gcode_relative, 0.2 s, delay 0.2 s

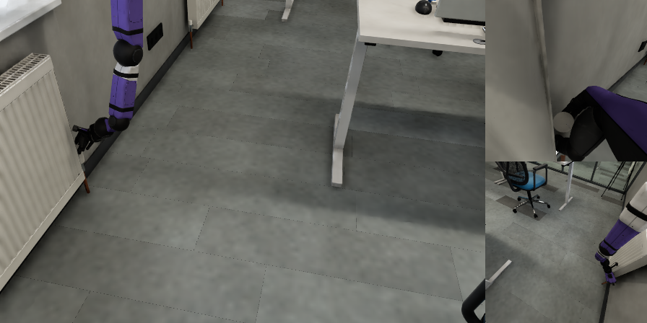R 288 91 243, 50 30 -81, 50 -86 -1, 34, tips 14 21 121, 21 70 123, 4 70 123, -13 61 119, -28 65 108. Base. Camera -619 1259 1296, 14 -76 -64, -98 -20 3

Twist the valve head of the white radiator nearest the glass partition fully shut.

G91 G1 X0.1 Y-1.3 Z0.2 A0.0 B0.1 C-0.4 S21.1
M100 (thumb) -2.9 -16.6 4.5
M100 (index) 1.1 10.7 1.8
M100 (middle) 0.0 6.2 1.3
